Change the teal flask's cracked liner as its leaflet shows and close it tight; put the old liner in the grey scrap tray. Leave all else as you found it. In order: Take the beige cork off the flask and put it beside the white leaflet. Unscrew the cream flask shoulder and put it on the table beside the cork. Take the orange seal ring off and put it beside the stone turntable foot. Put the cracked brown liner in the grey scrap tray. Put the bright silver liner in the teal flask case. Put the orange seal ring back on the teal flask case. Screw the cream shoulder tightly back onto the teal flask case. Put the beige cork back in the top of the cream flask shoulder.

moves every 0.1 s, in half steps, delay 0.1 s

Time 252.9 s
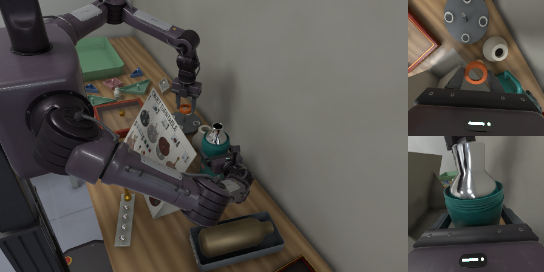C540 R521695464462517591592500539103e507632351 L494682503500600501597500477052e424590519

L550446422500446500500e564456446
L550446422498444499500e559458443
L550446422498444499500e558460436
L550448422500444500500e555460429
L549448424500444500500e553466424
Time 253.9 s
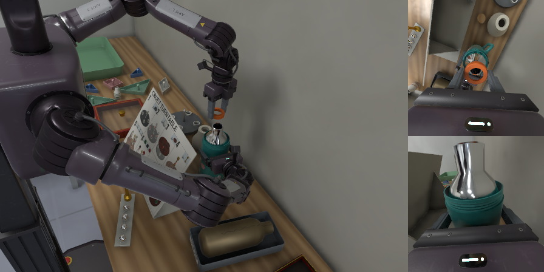C540 R522695464462517591592500539103e507632351 L522656462500600500571500570052e450569485

L503540495500494500500
L497532501
L495516502
R497498501
hold
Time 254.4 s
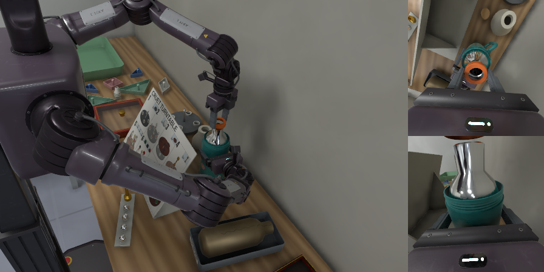C540 R522695464462517591592500539103e507632350 L523664460500600501568500573052e454574483

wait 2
L497500501500498500500
hold
L496502503498500499500
L496504503
L496506503
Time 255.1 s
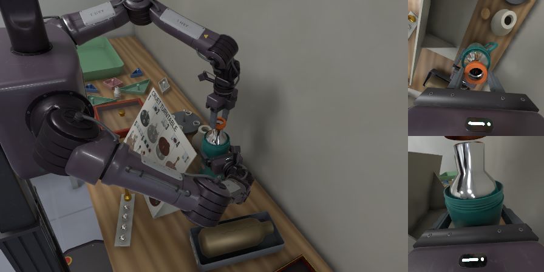C540 R522695464462517591592500539103e507632351 L523664461500600500567500574052e454574483

L497508501
L496508500
L496508500
L496508503
L496508503
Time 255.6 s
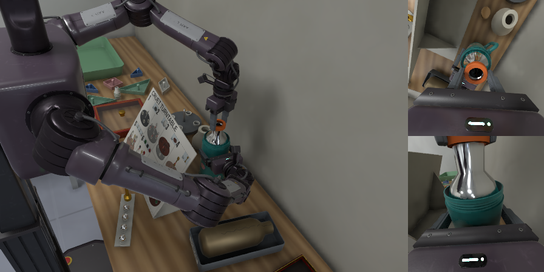C540 R522695464462517591592500539103e507632351 L523667461500600500568500574052e454576483

L496508500
L496510500
L497508501
L496506503
L495510502
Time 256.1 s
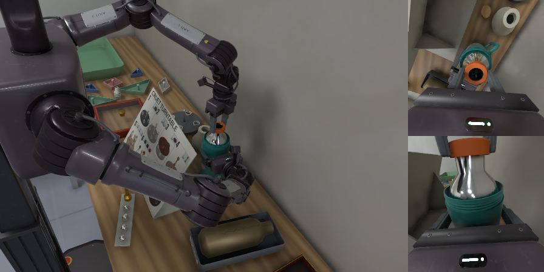C540 R522695464462517591592500539103e507632351 L523669461500600500568500574052e454577483

L496498500
hold
hold
hold
hold
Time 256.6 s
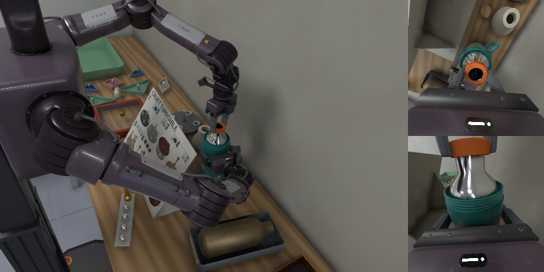C540 R522695464462517591592500539103e507632351 L523669461500600500568500574052e454577483

hold
L495498502500500500524
hold
hold
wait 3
L497496501
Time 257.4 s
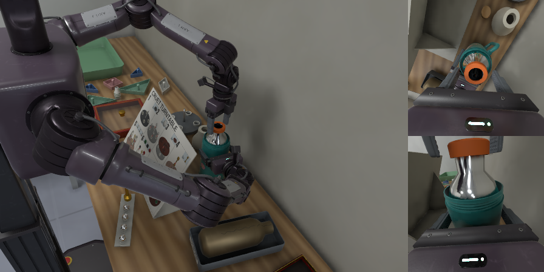C540 R522695464462517591592500539103e507632351 L523669461500600500568500574076e454577484

L497486501
L496468500
L495444502500498500500
L493436514500494500508e489464494
L489464548498486499500e483478516
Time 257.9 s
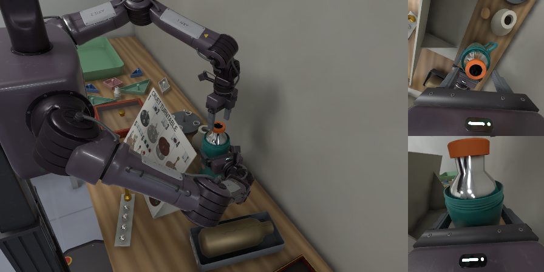C540 R522695464462517591592500539103e507632350 L523664461500600500567500574076e453574483

L482502583500478500500
L480526604500472500500
L478536612500468500500
L473540612500468500500
L475542609500468500500
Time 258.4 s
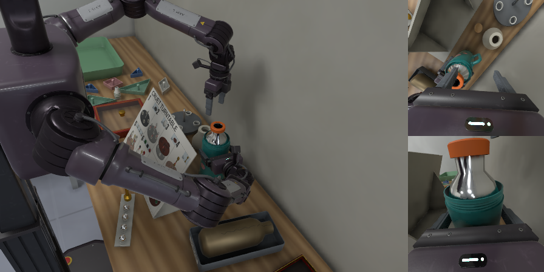C540 R522695464462517591592500539103e507632350 L519663483500600500549500587084e447574494

L480552595500472500500e491534527
L484566578501480498500
L490588545501488498500
L493604517
L496600503
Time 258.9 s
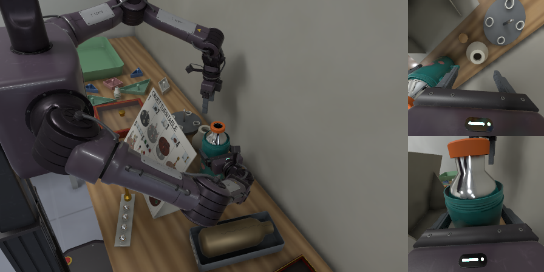C540 R522695464462517591592500539103e506632351 L515677506500600499529500596084e444585503

L496586498
L497558496
L496532498
L496512500
L496504498500498500500
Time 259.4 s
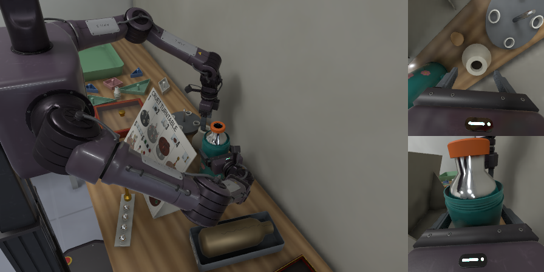C540 R522695464462517591592500539103e507632351 L515701507500600500528500596084e447597501

L496498498
hold
L496500500
L497514501
L497528501502502501500
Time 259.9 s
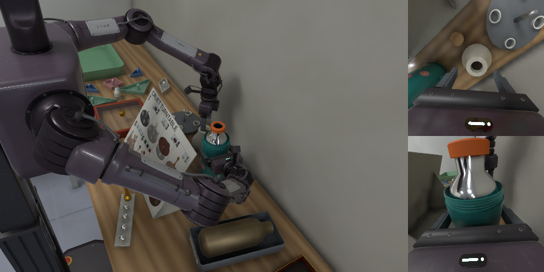C540 R522695464462517591592500539103e506632351 L515702507500600500527500596084e447598501

L496538500
L496542500501502498460
L496536500501500498460
L496524500500500500460
L496512498
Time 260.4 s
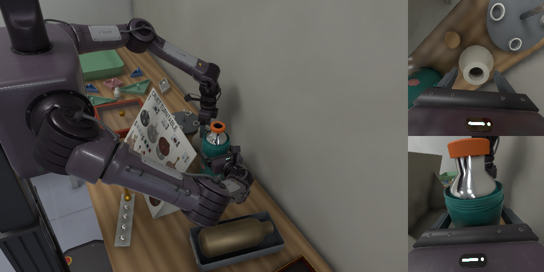C540 R522695464462517591592500539103e506632351 L515712507500600500528500596084e449605498

L496502500500500500460
L494498499500500500460
L494498499500500500490
L496498500500500500490
L496498500500500500490
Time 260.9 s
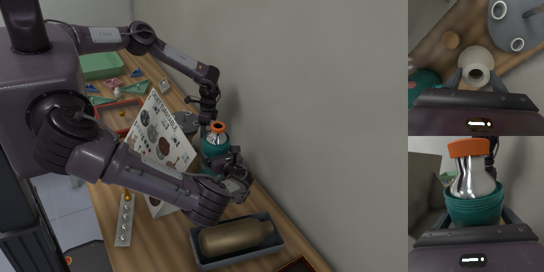C540 R522695464462517591592500539103e506632351 L515714507500600500529500596063e449606497

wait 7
L494498499
L493500501
hold
hold
hold
L496486500
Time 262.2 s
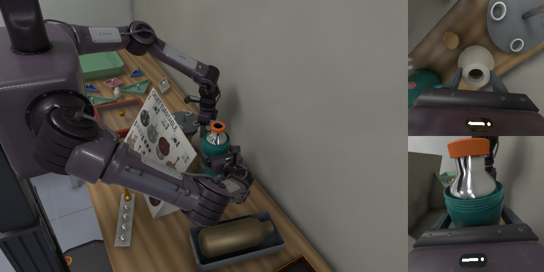C540 R522695464462517591592500539103e506632351 L515714508500600500529500596063e449606497

L496468500
L497434501
L496404500
L497390501
L496390500
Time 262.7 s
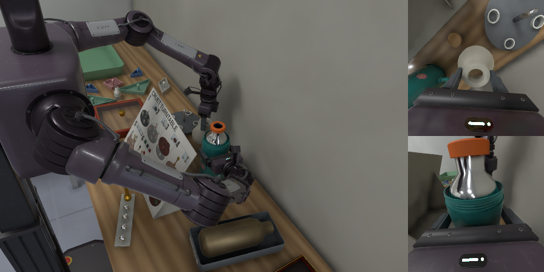C540 R522695464462517591592500539103e507632351 L515700508500600501529499596063e446598502

L495392497
L496392498
L496392498
L496394498e498444483
L498404490e502442474
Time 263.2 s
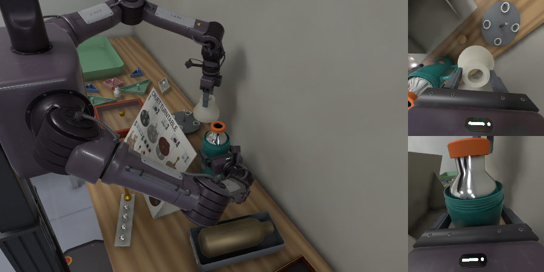C540 R522695464462517591592500539103e506632351 L515670508500600500529499596063e441581504

L500414478e505448469
L503426463e510454464
L505438451500498500500e511458461
L508452437e512466459
L508466423e517478459
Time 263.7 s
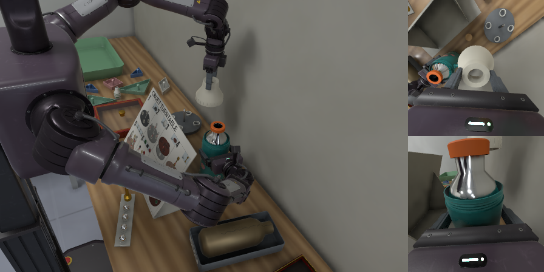C540 R522695464462517591592500539103e507632351 L516648500500600500528500596063e441566498

L510480411e521482455
L512488403500498500500e525488452
L513494396e529500452
L513500396498498499500e530502450
L510518415e528510458
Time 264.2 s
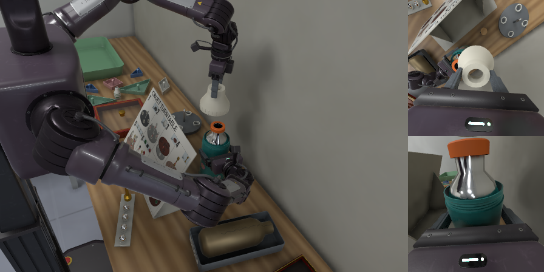C540 R522695464462517591592500539103e507632351 L520642475500600501527499596063e445560486

L506538440
L502564470
L500576491
L496560500
L496536500
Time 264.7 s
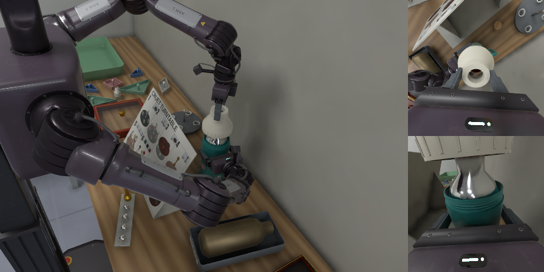C540 R522695464462517591592500539103e507632351 L522656461500600500526500597063e451567482

L497516501
hold
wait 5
L496498503
hold
hold
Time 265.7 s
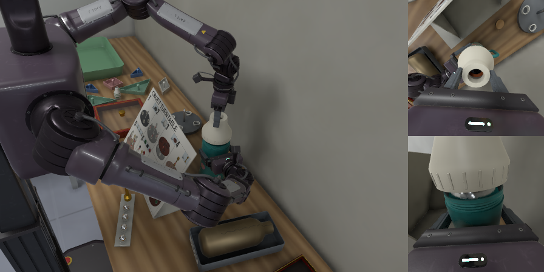C540 R522695464462517591592500539103e507632351 L523661461500600500526500597063e452570482

L496498500
hold
L498500499500498500500
L501502498
L499506497
L496508498
L496508500
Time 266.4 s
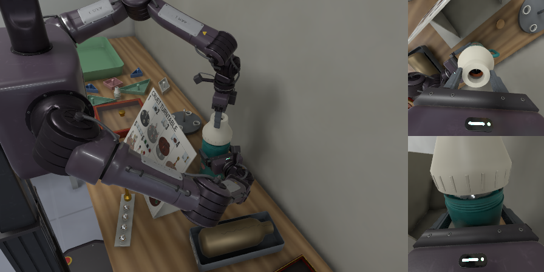C540 R522695464462517591592500539103e507632351 L523662460500600500525500597063e453571482

L496506500
L496506500
L496508500
L496508503
L496508503
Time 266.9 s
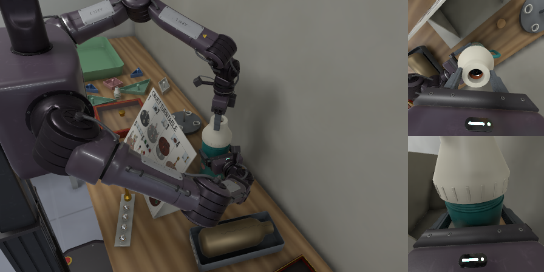C540 R522695464462517591592500539103e507632351 L523664460500600500525500597063e453572482

L496508500
L496506500
L495506502
hold
hold
L495508502500522500500e503498490
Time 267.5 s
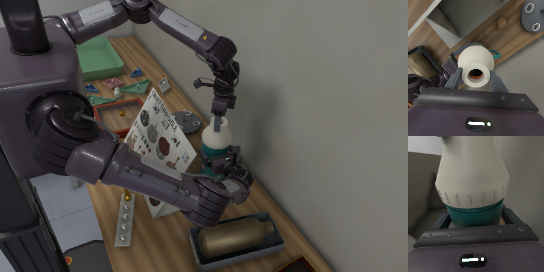C540 R522695464462517591592500539103e507632351 L523665460500600500525500597063e454573482

L495508502499550502500e503492486
L495508502499578502500e502490483
L495510502499598502500e504494484
L495510502499606502500e504504493
L495510502499608502500e505508496
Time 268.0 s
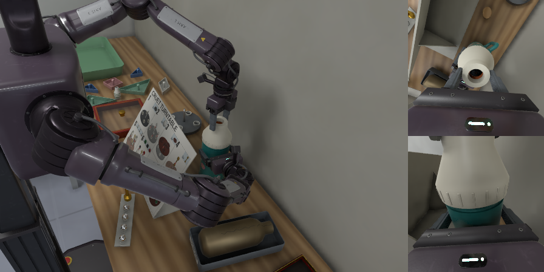C540 R522695464462517591592500539103e507632351 L523665460500600500565500576063e453569479

L495510502499608502500e505508494
L494510503500608500500e507508495
L495510502500608500500e506510497
L495510502502608501500e507512495
L495510502502608501500e506512497
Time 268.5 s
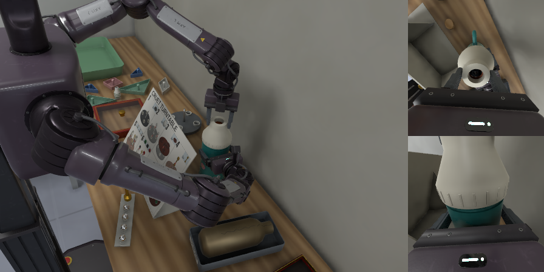C540 R522695464462517591592500539103e506632351 L523666460500600500596500473063e453569479

L496510503500608500500e507508495
L496510503499608502500e505508494
L495510502502608501500e507512495
L496510503502608501500e504510497
L496510503500608500500e505506494
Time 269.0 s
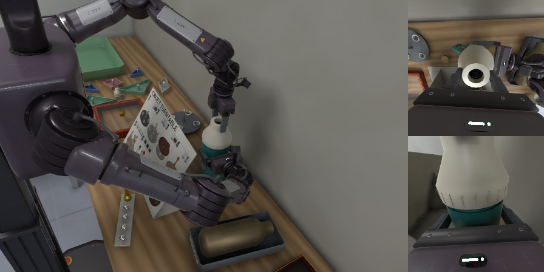C540 R522695464462517591592500539103e506632351 L523666460500600500526500404063e453569479

L495510502500608500500e506510497
L497510501500608500500e506510497
L496510500500608500500e505506494
L496510500501604498500e505506496
L496510500500584500500e505512498
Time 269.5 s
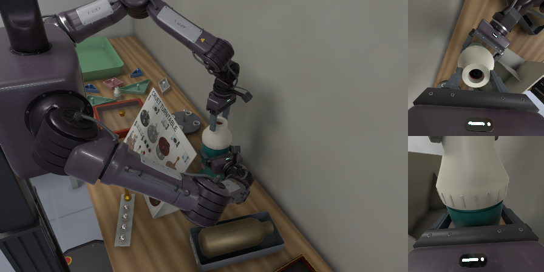C540 R522695464462517591592500539103e506632351 L523666460500600500438500421063e453568479

L496510500500562500514e506516501
L496510500500534500500e506516501
L496510500500512500500
hold
hold
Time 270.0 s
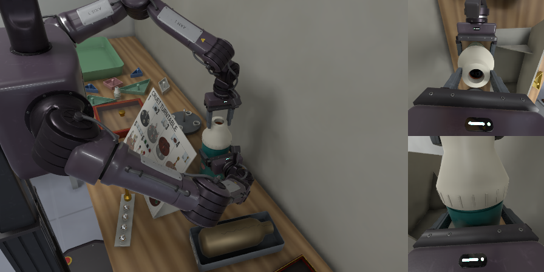C540 R522695464462517591592500539103e507632351 L523667460500600500405500469071e453569480

hold
hold
hold
hold
L496496503501454498500
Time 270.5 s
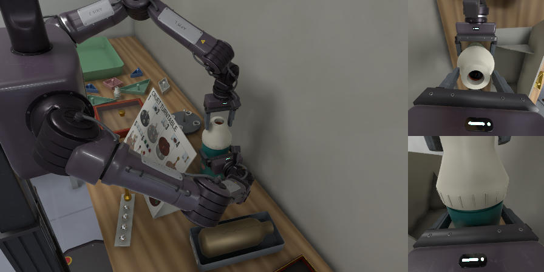C540 R522695464462517591592500539103e507632350 L523667460500600500405500469077e453570480

L495496504501408498500
L494498503500394500500
L495498502500394500500
L496498500500394500500
L496500500500394500500e506522501
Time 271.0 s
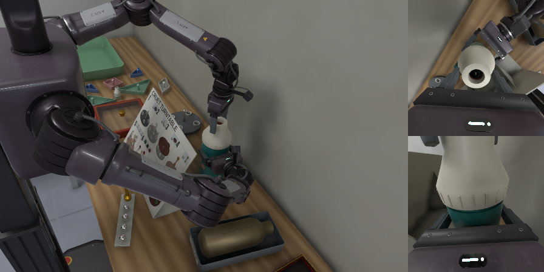C540 R522695464462517591592500539103e507632350 L523667461500600501453501412077e454575483

L495500502500394500500e505508496
L495498502500392500500e503502495
L496498500500392500500e504504493
L497500501500394500500e506508492
L497500501500394500500e505508494
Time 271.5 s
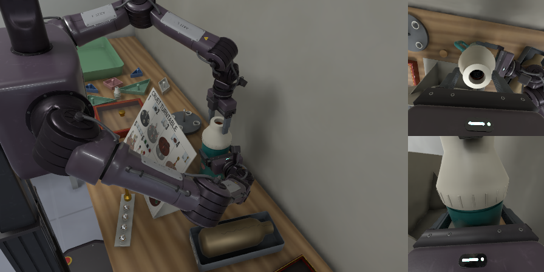C540 R522695464462517591592500539103e507632350 L523667461500600500552500415077e454577484

L496498500500394500500e504502493
L496498500500394500500e503504495
L496498500500394500500e505506496
L496500503500394500500e506504492
L497500501500394500500e504502493
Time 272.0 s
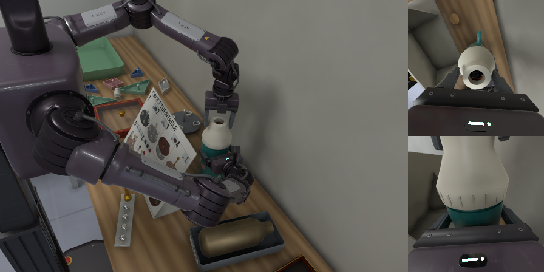C540 R522695464462517591592500539103e507632351 L523667461499600500599501511077e454577484

L496498500500394500500e505508496
L496498500500394500500e505506496
L495500502500392500500e504500493
L496498500500400500460
L497498501500440500460
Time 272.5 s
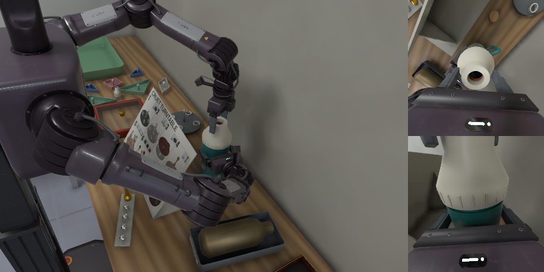C540 R522695464462517591592500539103e507632351 L523667461500600500542500591077e454577484

L496500503500480500460
L496500500
L495498502501500498460
L496498503500500500490e502496492
L496498503500504500490
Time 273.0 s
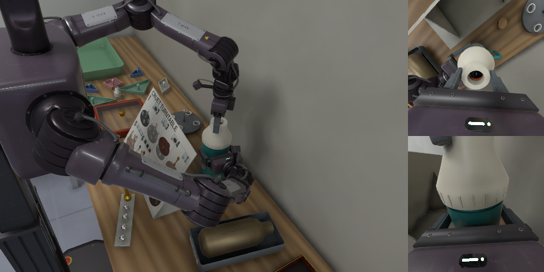C540 R522695464462517591592500539103e507632351 L523667460500600499525501597063e454579485

L495498502501524498490
L495498502501548498500
L496498503500574500500
L497500501500596500500
L496500500501606498500e502476479
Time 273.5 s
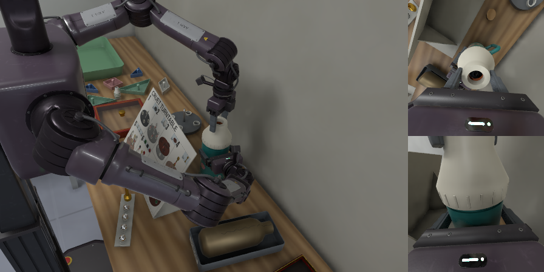C540 R522695464462517591592500539103e507632351 L523667461500600499557501582063e454576484

L496500500500606500500
L495500502500606500500
L493498501500606500500e501488485
L493500501500606500500e503498490
L496500500500606500500e505508494
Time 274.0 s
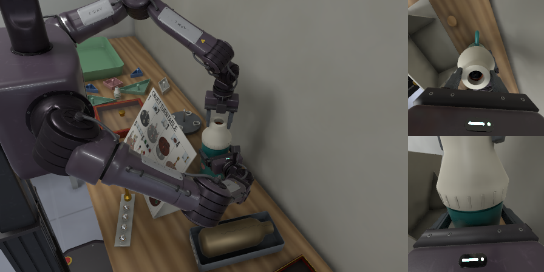C540 R522695464462517591592499539103e507632351 L523667461500600500599500483063e453569480

L495500502500606500500e505506496
L495500502500606500500e505510498
L493500501500606500500e504506497
R498498499 L495500502500606500500e504506497
L493500501500606500500e504506497
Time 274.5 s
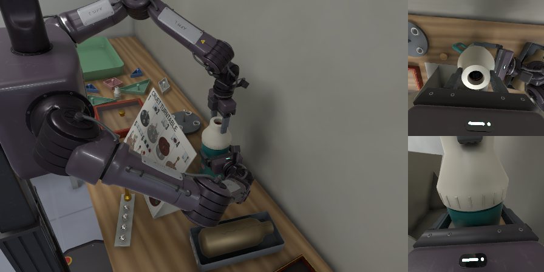C540 R521695464462517591592499539103e507632351 L523667461500600500536500407063e453569480

L495500502500606500500e504506497
L495500502500608500500e504506497
L495500502500606500500e504506497
L494500503500606500500e504506497
L494500503500602500500e505506496
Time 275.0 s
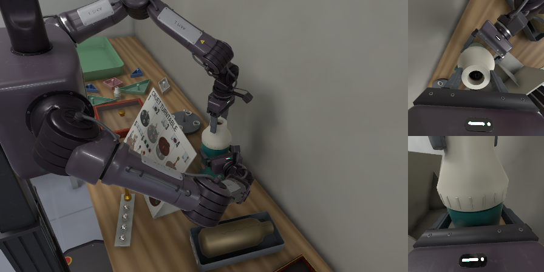C540 R521695464462517591592499539103e507632351 L523668460501600500446501416063e453569480

L494500503500582500500
L494500503500560500514e506508497
L495500502502532501500
hold
hold
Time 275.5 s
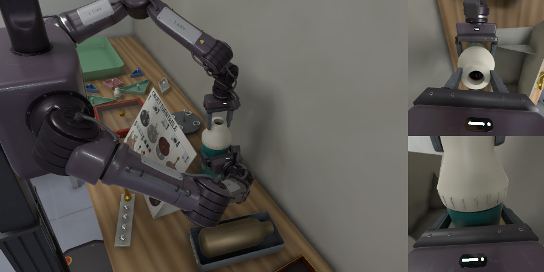C540 R522695464462517591592500539103e507632351 L523668460501600500405501469063e453569480

hold
hold
hold
hold
hold
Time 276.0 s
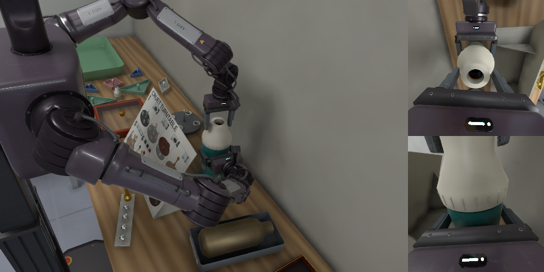C540 R522695464462517591592500539103e507632350 L523668461500600500405501469077e453569480

hold
L497498501
L497498501498492499500
L497498501498454499500
L495498502500414500500
L495500502500398500500
L496500500500394500500
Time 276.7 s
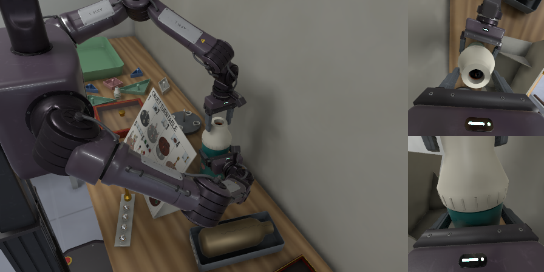C540 R522695464462517591592500539103e507632350 L523668461500600500422500438077e453572481

L496500500500392500500
L496498500500394500500
L497498501500394500500e506516497
L496500500500394500500e505502491
L496498500500394500500e505500491
